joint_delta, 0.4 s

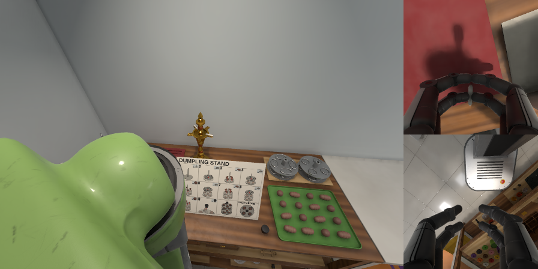R joints -10 -48 15 120 147 105 67, 191 -176 808, 0 0 -100, 0 100 0, 29, tips 18 -23 147, 18 23 146, -18 23 146, -18 -23 147. L joints 70 -15 47 65 40 -119 84, 211 557 849, 0 0 -100, 40 -92 0, 0, tips 18 7 129, 18 -5 129, -18 -9 130, -18 9 130. Torso joints 799. Base. Head 50 42. Camera 84 65 1653, 48 57 -67, 77 -64 0

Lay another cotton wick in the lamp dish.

Rt500500500i500500500m500500500r500500500 L486575615401595346695501t500498499i500503499m500505498r500495498
